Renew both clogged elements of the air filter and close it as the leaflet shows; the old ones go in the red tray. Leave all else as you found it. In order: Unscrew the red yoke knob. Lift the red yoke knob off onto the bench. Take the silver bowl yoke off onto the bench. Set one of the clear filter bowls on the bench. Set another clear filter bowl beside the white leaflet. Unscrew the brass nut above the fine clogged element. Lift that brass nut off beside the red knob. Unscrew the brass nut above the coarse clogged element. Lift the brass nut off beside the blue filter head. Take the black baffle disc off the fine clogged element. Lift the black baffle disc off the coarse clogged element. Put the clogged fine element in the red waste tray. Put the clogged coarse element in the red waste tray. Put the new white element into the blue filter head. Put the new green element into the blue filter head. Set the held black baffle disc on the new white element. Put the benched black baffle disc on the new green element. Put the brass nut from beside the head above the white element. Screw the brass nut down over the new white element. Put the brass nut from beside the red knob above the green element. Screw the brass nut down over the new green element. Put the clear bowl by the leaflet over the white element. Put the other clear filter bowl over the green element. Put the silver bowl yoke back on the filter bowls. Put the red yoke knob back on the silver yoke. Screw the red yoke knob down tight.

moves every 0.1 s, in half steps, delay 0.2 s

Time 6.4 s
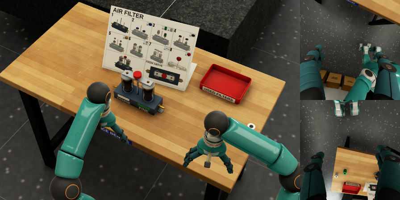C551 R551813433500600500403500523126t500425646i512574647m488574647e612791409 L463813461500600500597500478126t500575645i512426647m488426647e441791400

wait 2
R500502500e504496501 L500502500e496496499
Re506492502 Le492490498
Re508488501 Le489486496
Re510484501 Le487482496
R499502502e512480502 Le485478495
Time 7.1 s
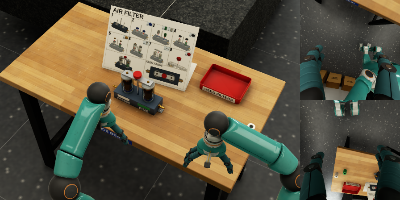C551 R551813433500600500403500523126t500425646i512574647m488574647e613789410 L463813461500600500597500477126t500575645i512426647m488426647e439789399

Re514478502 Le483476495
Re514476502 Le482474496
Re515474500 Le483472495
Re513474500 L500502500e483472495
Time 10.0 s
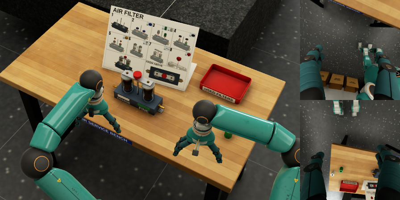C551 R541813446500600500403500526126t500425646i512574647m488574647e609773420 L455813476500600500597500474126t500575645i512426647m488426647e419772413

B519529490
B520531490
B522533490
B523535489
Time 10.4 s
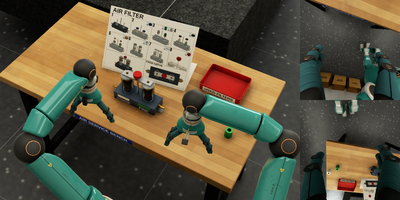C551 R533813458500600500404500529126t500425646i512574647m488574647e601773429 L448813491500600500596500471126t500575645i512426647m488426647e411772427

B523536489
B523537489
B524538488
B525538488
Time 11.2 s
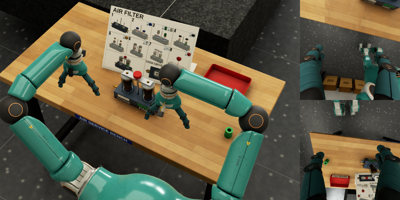C551 R516813484500600500406500535126t500425646i512574647m488574647e581773453 L433813523500600500594500465126t500575645i512426647m488426647e391772464

B526540488
B526540488
B526540488
B525540487
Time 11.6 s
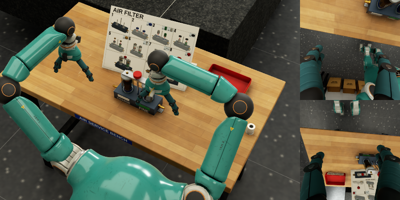C551 R506813502500600500408500539126t500425646i512574647m488574647e571773466 L425813545500600500592500461126t500575645i512426647m488426647e382772484

B525539487
B524538488
B524536489
B523535489
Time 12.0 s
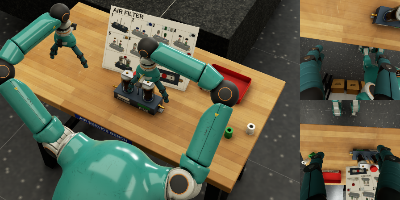C551 R499813516500600500409500542126t500425646i512574647m488574647e562773479 L419813561500600500591500458126t500575645i512426647m488426647e373772504

B522534489
B522534490
B521532490
B519530491
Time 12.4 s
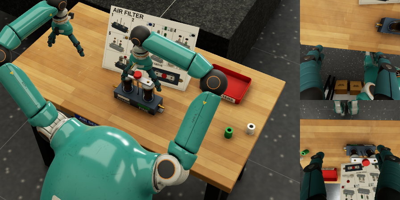C551 R492813530500600500411500545126t500425646i512574647m488574647e554773491 L414813577500600500589500455126t500575645i512426647m488426647e366772522

B518528491
B517526492
B515524492
B514522493
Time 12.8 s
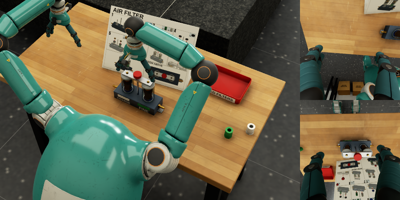C551 R487813541500600500412500547126t500425646i512574647m488574647e548773501 L410813591500600500588500453126t500575645i512426647m488426647e361772538

B513519494
B511517495
B509515496
B508512496
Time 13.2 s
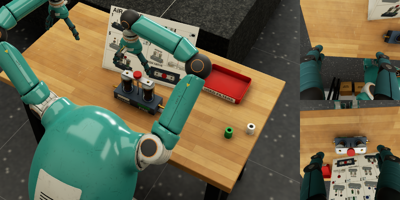C551 R484813550500600500413500549126t500425646i512574647m488574647e544773508 L408813601500600500587500451126t500575645i512426647m488426647e358772548

B506510497
B505507498
B503505498
hold
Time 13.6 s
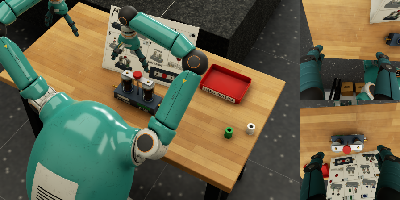C551 R482813554500600500413500550126t500425646i512574647m488574647e541773512 L407813606500600500587500450126t500575645i512426647m488426647e356772554

hold
hold
hold
hold
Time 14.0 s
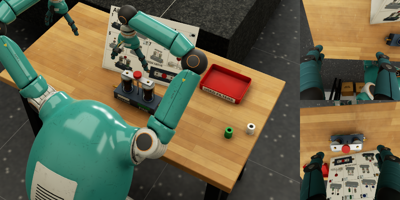C551 R482813554500600500413500550126t500425646i512574647m488574647e541773512 L407813606500600500587500450126t500575645i512426647m488426647e356772554

R500500500500516500500t500502500i500498500m500498500
R502502501500536500500t500511500i500489500m500489500
R502502501500560500500t500512500i500488500m500488500
R502504501500582500500t500510499i500489499m500489499e495478482
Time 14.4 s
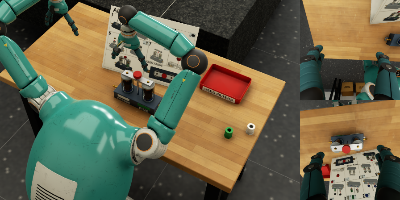C551 R482813554500600500420500560124t500429646i512570647m488570647e541772512 L407813606500600500587500450126t500575645i512426647m488426647e356772554

R504504501500592500500t500508499i500490499m500490499e499488489
R504504501500596500500t500506500i500489500m500489500
R506506502500596500500t500506500i500488500m500488500e504504499
R506504500500596500500t500506500i500487500m500487500
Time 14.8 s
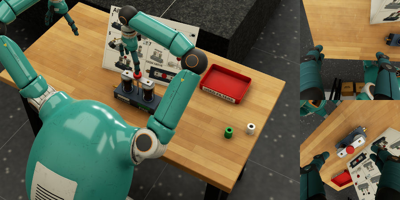C551 R483814555500600500473500596097t500441645i512555646m488555646e541769509 L407813606500600500587500450126t500575645i512426647m488426647e356772554

R506506500500596500500t500507500i500488500m500488500e506506500
R506504502500596500500t500508500i500495500m500495500
R508508502500596500500t500509500i500495500m500495500e506506502
R506506502500596500500t500509500i500496500m500496500e506504500
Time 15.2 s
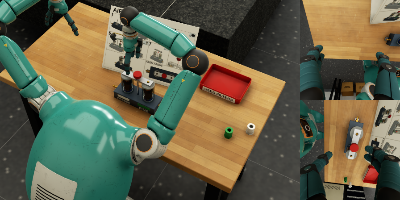C551 R484815555500600500543500590076t500449646i512542647m488542647e542770509 L407813606500600500587500450126t500575645i512426647m488426647e356772554

R506508502500598500500t500509500e506504500
R508508502500598500500t500501500i500497500m500497500e506506502
R508510502500596500500t500509499i500490499m500490499e506506500
R508512502500594500500t500503500i500498500m500498500
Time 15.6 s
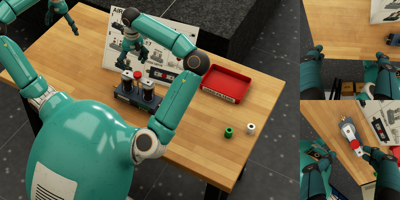C551 R486817555500600500595500532063t500458646i512538647m488538647e543771509 L407813606500600500587500450126t500575645i512426647m488426647e356772554

R506512500500592500500t500513498i500492499m500492499
R508512501500584500500t500499500i500504500m500504500
R510518503500558500500
R511528504500532500500
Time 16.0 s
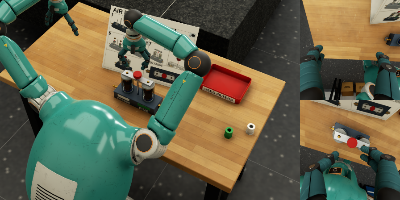C551 R487819556500600500597500474049t500466645i512532646m488532646e543769507 L407813606500600500587500450126t500575645i512426647m488426647e356772554

R512534502
R510534501500504500500
R506524502
hold
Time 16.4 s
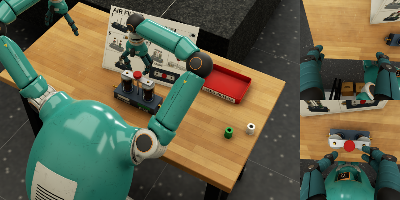C551 R490826556500600500592500460059t500461645i512537646m488537646e546771507 L407813606500600500587500450126t500575645i512426647m488426647e356772554

hold
hold
R495506503500484500500t500505500i500495500m500495500e496500505
R491512508500470500500
R494524506500476500500
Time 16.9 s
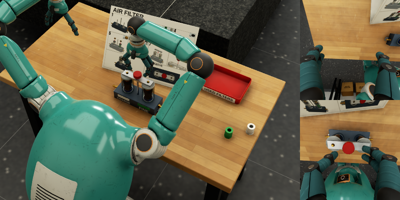C551 R490827556500600500592500461059t500461645i512537646m488537646e546771507 L407813606500600500587500450126t500575645i512426647m488426647e356772554

R499530504t500508500i500492500m500492500
R502528501t500512500i500489500m500489500
R502522501t500512500i500489500m500489500
Rt500511500i500489500m500489500
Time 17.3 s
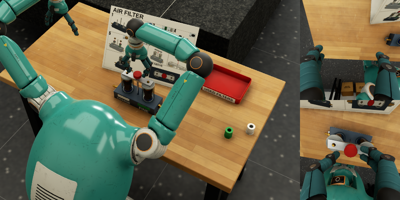C551 R489832557500600500597500475044t500469645i512530646m488530646e546774509 L407813606500600500587500450126t500575645i512426647m488426647e356772554

Rt500504499i500497500m500497500
Rt500512495i500492497m500492497
R500502500t500521491i500485494m500486494
Rt500522490i500484494m500484494
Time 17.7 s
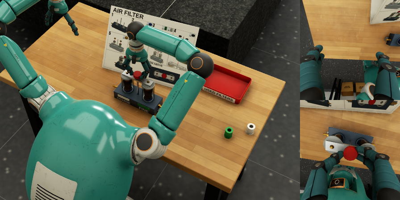C551 R489834557500600500597500474029t500476646i512523647m488523647e546774510 L407813606500600500587500450126t500575645i512426647m488426647e356772554

Rt500523490i500483494m500483494
Rt500527488i500480493m500480493
Rt500535480i500472488m500472488
R500500500500492500500t500537479i500471487m500471487
R500498500500454500500i500471487m500471487
